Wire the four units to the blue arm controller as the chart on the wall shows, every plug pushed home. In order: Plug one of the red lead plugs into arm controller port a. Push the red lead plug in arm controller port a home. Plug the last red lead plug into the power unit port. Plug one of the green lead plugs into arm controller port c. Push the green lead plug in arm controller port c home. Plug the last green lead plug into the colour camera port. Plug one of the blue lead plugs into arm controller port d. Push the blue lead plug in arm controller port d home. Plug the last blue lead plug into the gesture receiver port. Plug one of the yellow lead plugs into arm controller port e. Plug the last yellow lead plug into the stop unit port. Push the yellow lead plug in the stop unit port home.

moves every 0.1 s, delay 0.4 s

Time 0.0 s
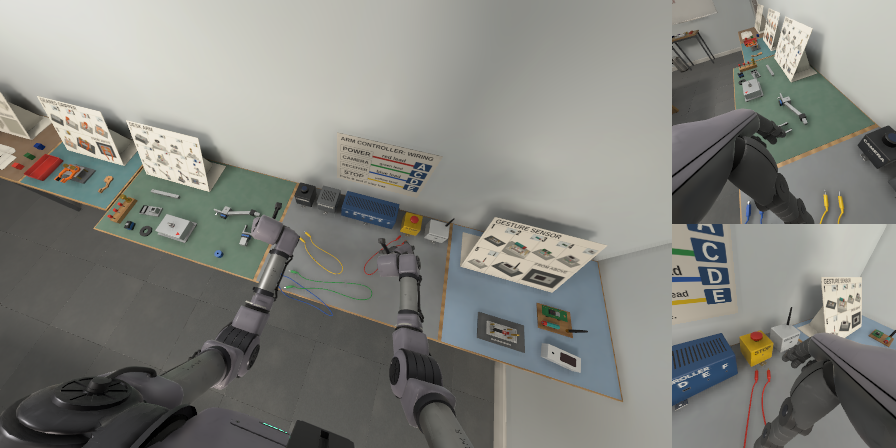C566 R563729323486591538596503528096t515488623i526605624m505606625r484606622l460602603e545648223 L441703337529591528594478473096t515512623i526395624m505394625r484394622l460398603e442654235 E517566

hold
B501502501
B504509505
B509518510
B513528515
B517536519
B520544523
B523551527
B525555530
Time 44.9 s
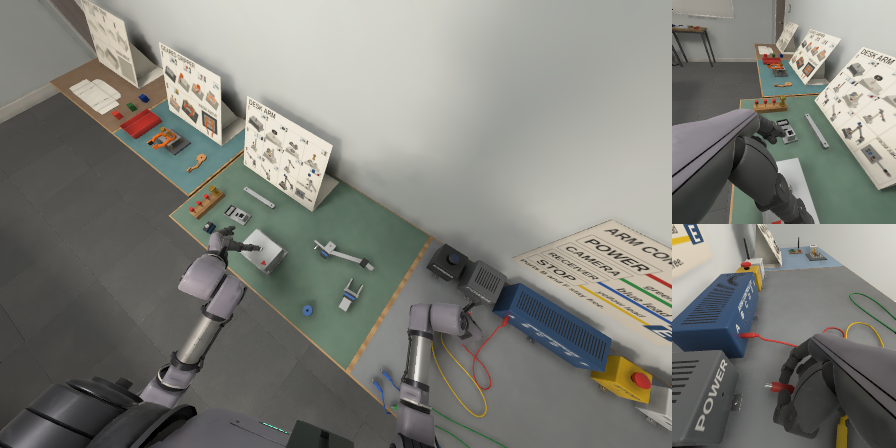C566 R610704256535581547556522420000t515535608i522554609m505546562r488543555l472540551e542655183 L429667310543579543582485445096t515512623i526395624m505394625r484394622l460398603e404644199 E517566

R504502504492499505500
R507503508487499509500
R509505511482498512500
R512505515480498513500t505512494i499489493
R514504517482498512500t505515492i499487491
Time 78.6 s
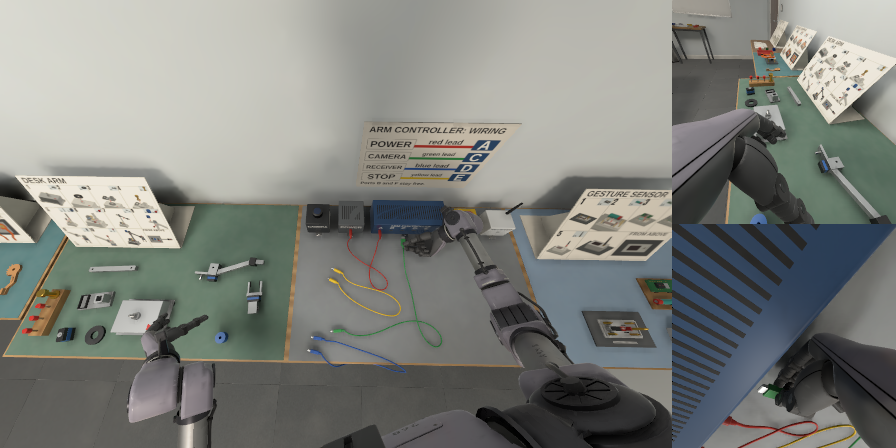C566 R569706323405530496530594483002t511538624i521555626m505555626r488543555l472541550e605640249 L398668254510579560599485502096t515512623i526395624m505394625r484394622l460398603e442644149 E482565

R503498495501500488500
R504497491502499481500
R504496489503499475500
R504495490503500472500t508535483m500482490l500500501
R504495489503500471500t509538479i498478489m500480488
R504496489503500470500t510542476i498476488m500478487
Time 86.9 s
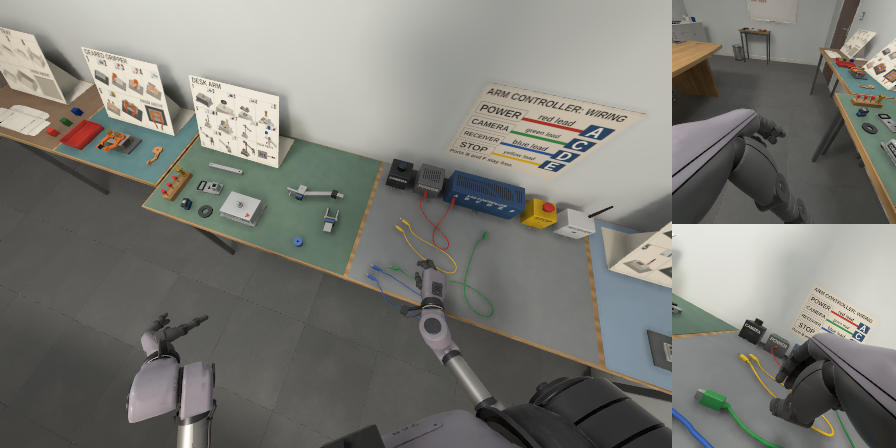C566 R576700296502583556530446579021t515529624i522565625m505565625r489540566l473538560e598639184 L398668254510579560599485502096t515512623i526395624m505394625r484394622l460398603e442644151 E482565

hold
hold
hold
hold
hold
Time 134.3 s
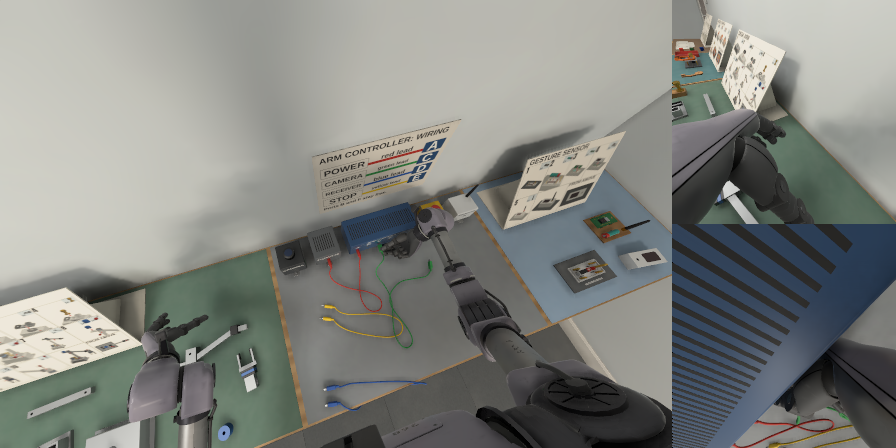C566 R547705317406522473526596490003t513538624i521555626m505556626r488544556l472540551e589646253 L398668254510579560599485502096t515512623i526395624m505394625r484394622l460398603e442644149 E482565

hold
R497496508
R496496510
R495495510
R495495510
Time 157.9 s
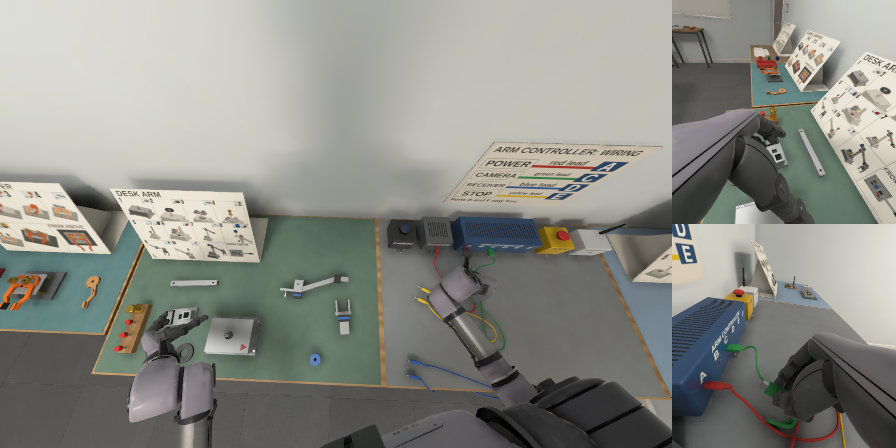C566 R617697290513590542594502467004t515537624i521555626m505556624r488543556l472540550e604643201 L398668254510579560599485503096t515512623i526395624m505394625r484394622l460398603e442645149 E482565

R458503507497488527500
R459504507497488527500
R460505508498488527500
R462505507498488526500
R470503505498491520500
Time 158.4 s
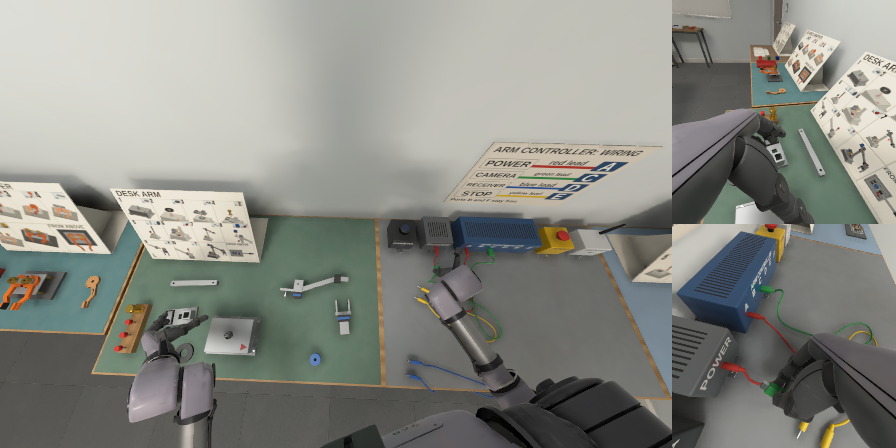C566 R590698294465584540588544484004t515537624i521555626m505556624r488543556l472540550e605642199 L398668254510579560599485502096t515512623i526395624m505394625r484394622l460398603e442645149 E482565

R479502504498494514500
R490501502499497507500
R497501501
hold
hold
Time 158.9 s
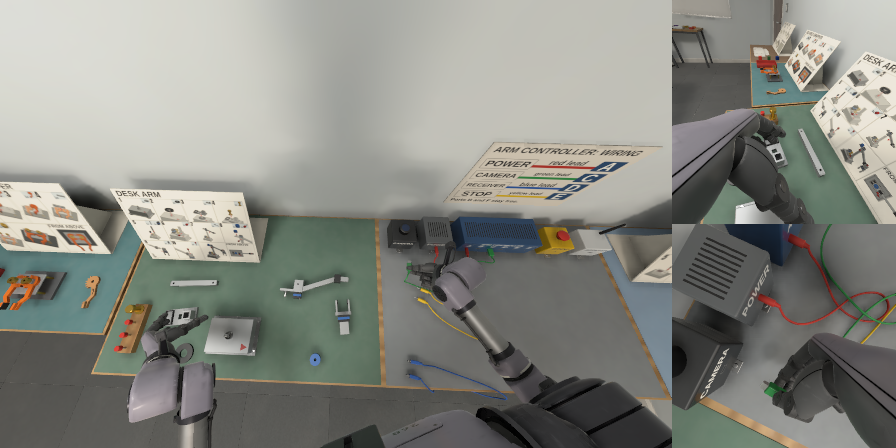C566 R568699297425561527563578497004t515537624i521555626m505556624r488543556l472540550e612640206 L398668254510579560599485502096t515512623i526395624m505394625r484394622l460398603e442645149 E482565

R501502503499499504500
R502506506497497508500
R504509511495495514500
R505512515493494519500
R506514518491494522500
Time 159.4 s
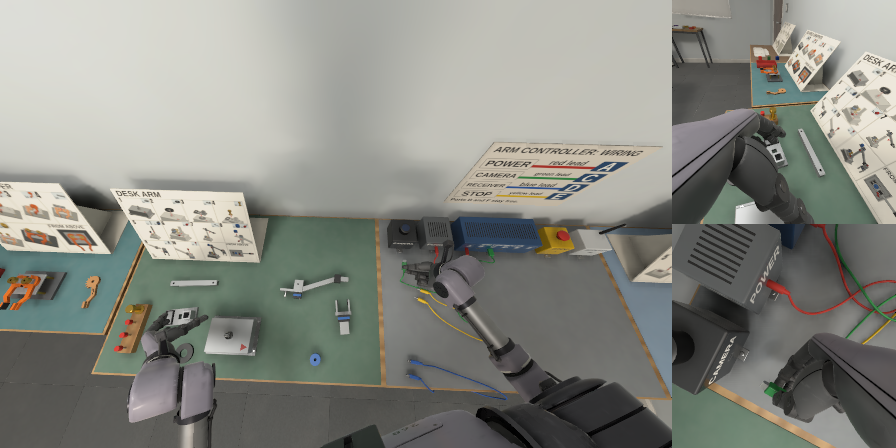C566 R565699298421556524557582498004t515537624i521555626m505556624r488543556l472540550e612640208 L398668254510579560599485502096t515512623i526395624m505394625r484394622l460398603e442645149 E482565

R506513519492495521500
R503508518495497514500
R502504514497498507500
R500501508499499502500
hold
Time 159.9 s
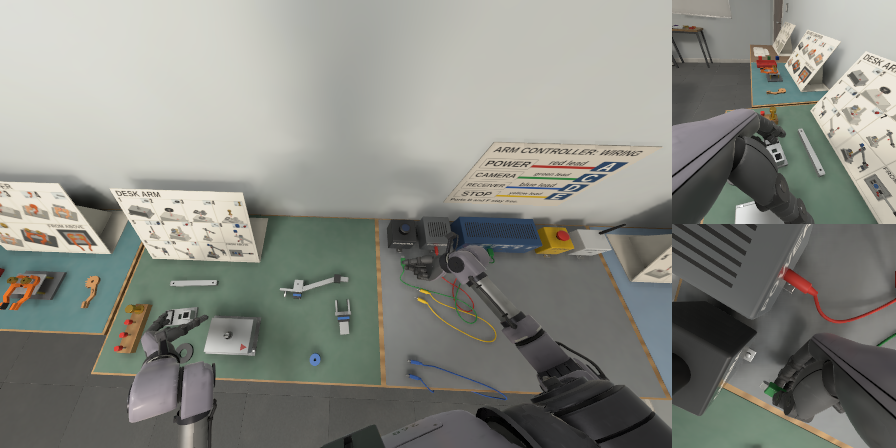C566 R566704304406531511531595491004t515537624i521555626m505556624r488543556l472540550e619636221 L398668254510579560599485502096t515512623i526395624m505394625r484394622l460398603e442644149 E482565

hold
hold
R501500505503500499500
R501500509506499499500
R501499511505499500500
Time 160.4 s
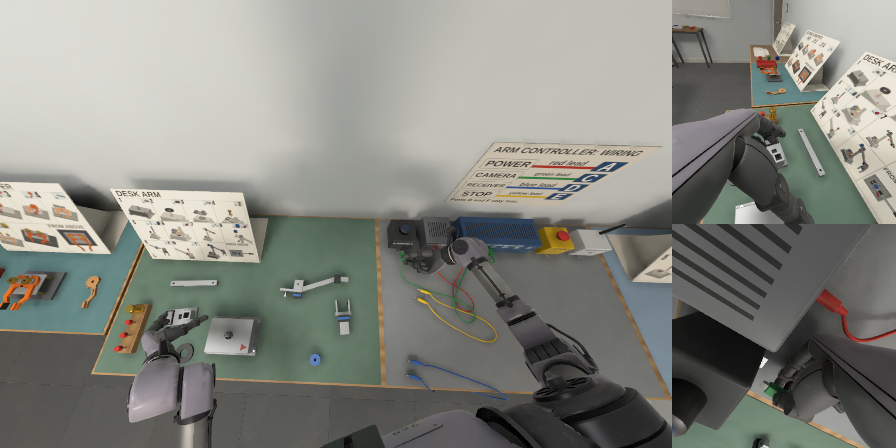C566 R567705309403522508521597489004t515537624i521555626m505556624r488543556l472540550e617637231 L398668254510579560599485502096t515512623i526395624m505394625r484394622l460398603e442645149 E482565

R500500510502500500500
R500500508
R500499507
R500498506
R500498507
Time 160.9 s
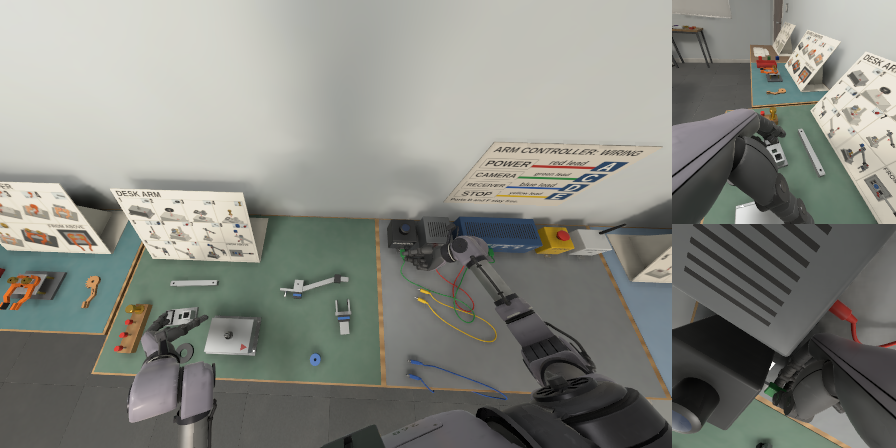C566 R567705312403522508522597495004t515537624i521555626m505556624r488543556l472540550e616638232 L398668254510579560599485502096t515512623i526395624m505394625r484394622l460398603e442645149 E482565

R499498507
hold
hold
R499497507501502500500
R499497510
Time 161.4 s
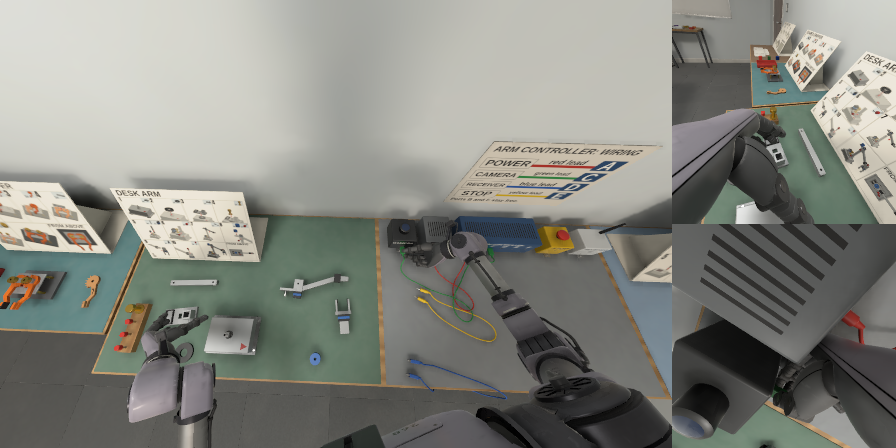C566 R567705315403523508522597494004t514537623i521555626m505556624r488543556l472540550e615638234 L398668254510579560599485502096t515512623i526395624m505394625r484394622l460398603e442644149 E482565

R498496512502503500500
R498495513502503500500
R498494512
R499494513t510540477i498475487m500482490
Rt508540477i498476488m500480489
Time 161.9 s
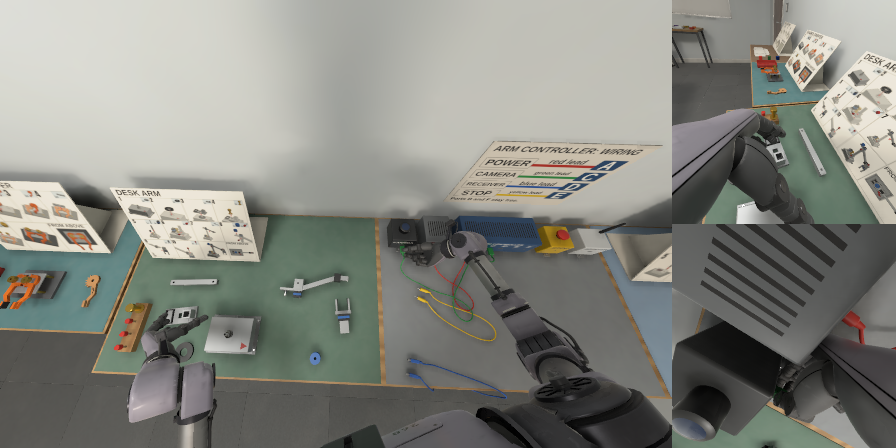C566 R567705315403523509522597494004t513537623i521555626m505556624r488543556l472540550e614638235 L398668253510579560599485502096t515512623i526395624m505394625r484394622l460398603e442644149 E482565

hold
R499496510
R499497509
hold
hold
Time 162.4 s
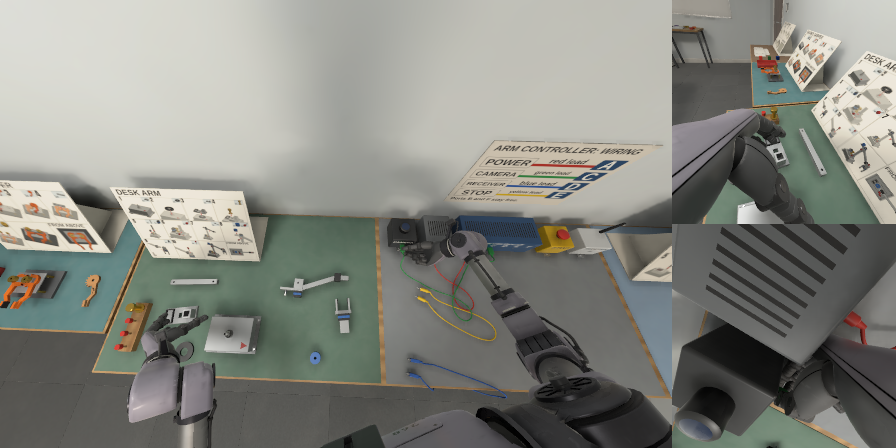C566 R567705317403523511522597494003t513538623i521556626m505556625r488543556l472540550e614638235 L398668253510579560599485502096t515512623i526395624m505394625r484394622l460398603e442644149 E482565

R500498505501500500500t506531486i498481492m500484492
R500499502500500500500t502511497i499493498m500494498
R500499502t499500500i500501500m500501500
R500499502t500500499
R506497501t500500499i500501499
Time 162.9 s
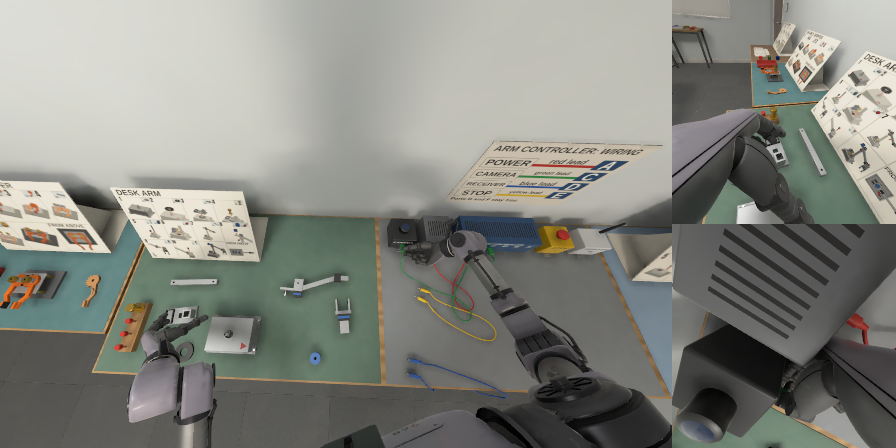C566 R567705317403523511522597494003t512538623i521555626m505556625r488543556l472540550e614639235 L398668253510579560599485502096t515512623i526395624m505394625r484394622l460398603e442644149 E482565

R513495498501501499500t500500499m500500499
R517491494502502493500t500497500i500502499m500502499
R515488488504505486500t501494500i501507499m500506499r500499503l500499503
R506487483507507477500t502492501i501509500m500508500r500498506l500499504
R496486481509509472500r500497507l500499504
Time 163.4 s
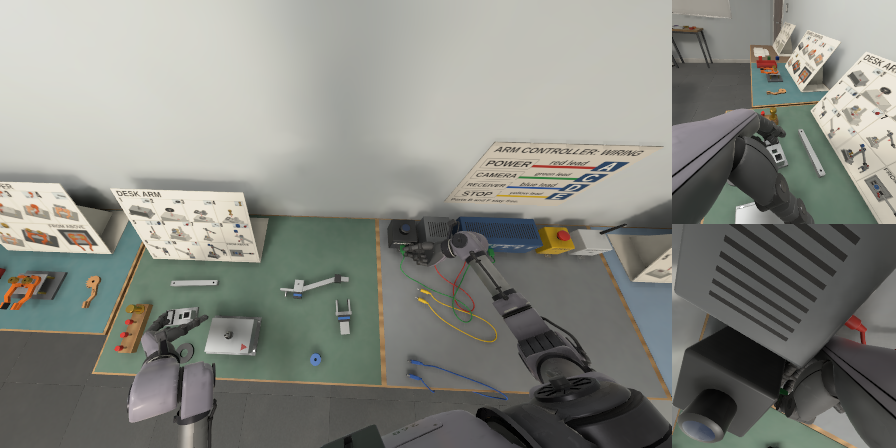C566 R569705316403523512522597494008t512536623i521559626m505559626r488543556l472540550e615638234 L398668254510579560599485502096t515512623i526395624m505394625r484394622l460398603e442645149 E482565

R490484482511511470500t502497501m500503501r500499506l500499505
R489484483512512469500r500500504l500499504
R491485483512512469500r500500503l500499504
R491486483511512469500r500500502
R492490486508510475500
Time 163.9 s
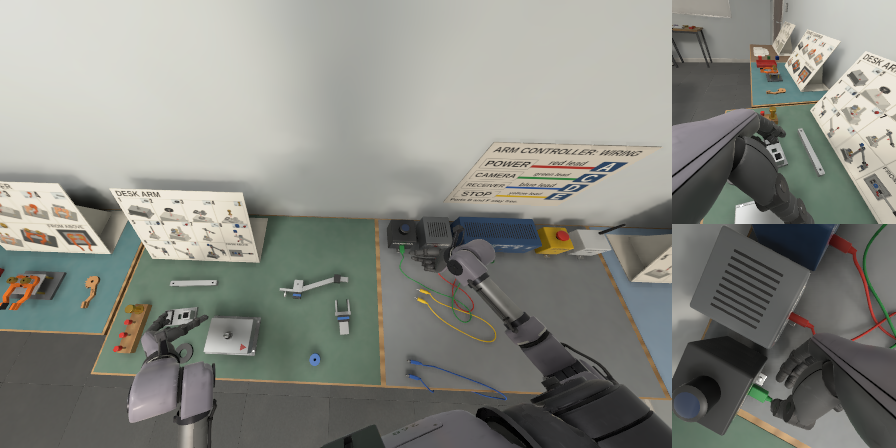C566 R573699310420554526556583500023t514528624i522566625m505566625r489540562l473539554e621634221 L398668254510579560599485502096t515512623i526395624m505394625r484394622l460398603e442644149 E482565

R493494490505507483500l500500501
R497498496502504491500
R498500498
hold
hold
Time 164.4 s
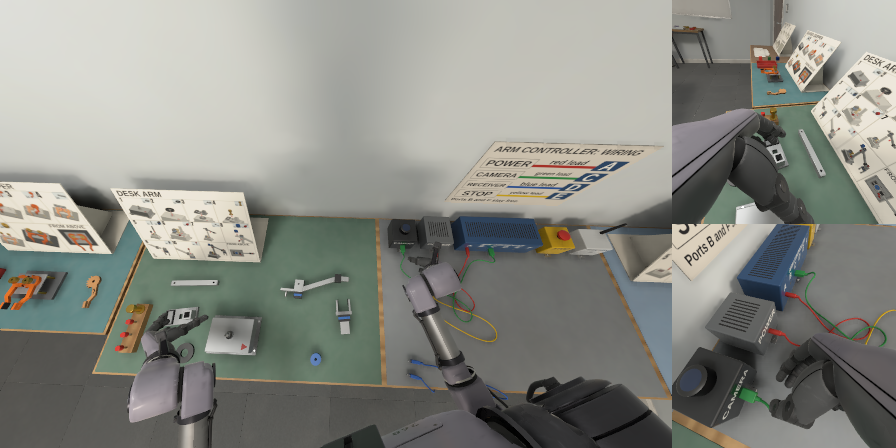C566 R571693303460577550588547498024t515528624i522567625m505567625r489540566l473538559e582650199 L398667254510579560599486503096t515512623i526395624m505394625r484394622l460398603e442645149 E482565

R500501500
hold
R500500500501498498500t500501500m500499500
R500501498502494494500t501506499i500497500m500497499r500500499l500500499
R501502496502490490500t500501500i500499500m500499500r500500501l500499500
R501503495503486487500t500504499i500498499m500498499r500499500l500500499
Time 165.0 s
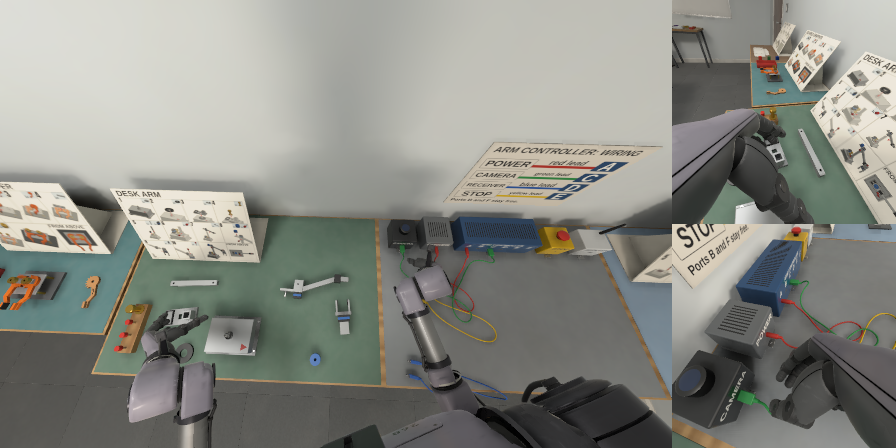C566 R570692302465579551591542497024t515528624i522567625m505567625r489540566l473538560e573651197 L398668254510579560599485502096t515512623i526395624m505394625r484394622l460398603e442645149 E482565

R501504494504482484500t500498500i500499500m500500501r500500501l500500501
R501504493505481482500i500500501
R501504493506480481500i500500501
R502504494506480481500t500499501
R502504493505481482500m500500499
